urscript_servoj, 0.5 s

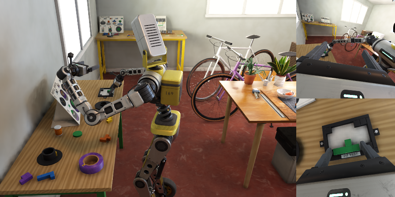R joints 24 62 -30 74 -100 45 -23, 529 -468 31, 58 16 -80, 27 -96 0, 88. L joints 61 24 -21 89 -55 85 -43, 432 56 452, -26 -96 -7, -96 27 -2, 110. Torso joints 448. Base. Camera -242 1371 951, 20 -87 -45, -97 -23 0
servoj([0.4181, 1.0854, -0.5296, 1.2984, -1.7415, 0.7844, -0.4075]) # right
rq_move(50) # right
servoj([1.0599, 0.4241, -0.3608, 1.5519, -0.9531, 1.4781, -0.7440]) # left
rq_move(0) # left
set_torso([0.448])
set_base([0.000, 0.000, 0.0000])

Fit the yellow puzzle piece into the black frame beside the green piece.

servoj([0.3468, 1.2303, -0.4893, 1.5064, -1.6631, 0.8145, -0.3767]) # right
rq_move(115) # right
set_base([0.000, 0.000, -0.0004])
